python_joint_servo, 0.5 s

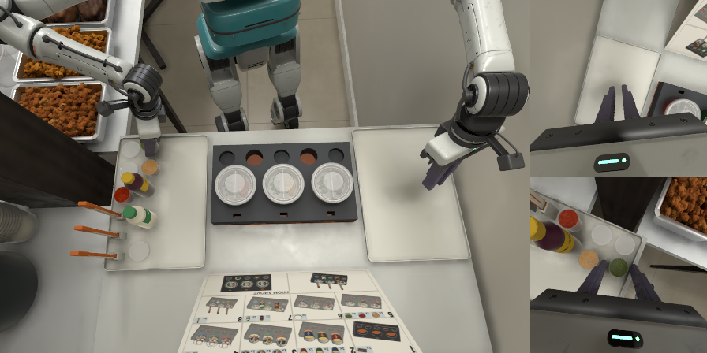R joints 111 73 -123 129 75 -93 147, 336 -395 45, -1 -34 -94, -100 2 0, 58. L joints 106 18 -112 42 -75 77 -149, 694 240 167, 26 4 -97, 15 -99 0, 16. Torso joints 359. Camera 762 -165 807, -29 7 -96, 30 95 -2
right.servo_j([1.935, 1.273, -2.147, 2.253, 1.317, -1.623, 2.563])
right.gripper.move(0.058)
left.servo_j([1.849, 0.317, -1.955, 0.735, -1.310, 1.347, -2.605])
left.gripper.move(0.016)
torso.move(0.359)

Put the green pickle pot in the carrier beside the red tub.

right.servo_j([1.893, 1.281, -2.121, 2.249, 1.294, -1.618, 2.561])
right.gripper.move(0.042)
left.servo_j([1.847, 0.318, -1.955, 0.737, -1.311, 1.345, -2.604])
torso.move(0.360)
